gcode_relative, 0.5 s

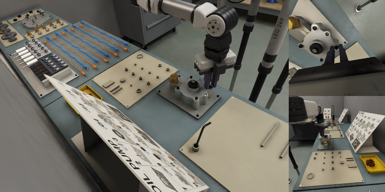R 525 193 66, 0 0 -100, -95 32 0, 15. Base. Camera 923 521 527, -28 -65 -71, -85 51 -13

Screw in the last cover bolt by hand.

G91 G1 X0.3 Y0.0 Z0.0 A0.0 B0.0 C0.3 S6.1
